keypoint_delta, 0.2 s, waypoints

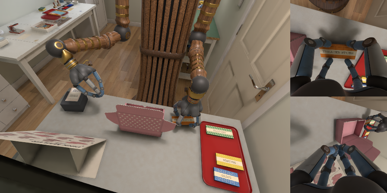R -227 562 507, 58 77 -25, 43 -55 -71, 0, tips 0 -9 180, 8 1 179, -2 9 180, -10 -1 179. L 257 708 446, 0 100 -1, 70 1 71, 73, tips 0 48 178, 47 1 177, -2 -45 177, -49 -3 178. Base. Camera 751, 3 75 66, 100 -3 0

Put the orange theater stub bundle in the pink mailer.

R500500501500500499500500499t500533476i457499464m502456464r541501466 L493468503491501484511500506t500494498i495497499m503504499r510506497 B500500500
